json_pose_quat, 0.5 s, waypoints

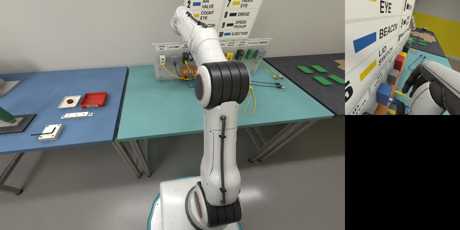R 767 -125 1015, 37 -2 -93, -5 -100 0, 12, tips 24 42 155, 25 90 156, 9 62 105, -14 57 94, -30 55 85. Base. Head -8 49. Camera 20 146 1386, 65 -9 -75, -14 -99 0
{"arm": {"position": [0.767, -0.125, 1.015], "rotation": [0.007, 0.981, -0.026, 0.191], "gripper": 0.012, "thumb": [0.024, 0.042, 0.155], "index": [0.025, 0.090, 0.156], "middle": [0.009, 0.062, 0.105], "ring": [-0.014, 0.057, 0.094], "little": [-0.030, 0.055, 0.085]}, "base": [0.000, 0.000, 0.000], "head": [-0.136, 0.849]}

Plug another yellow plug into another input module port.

{"arm": {"position": [0.677, -0.286, 1.010], "rotation": [0.013, 0.980, -0.057, 0.193], "thumb": [0.025, 0.042, 0.154]}, "head": [-0.133, 0.849]}
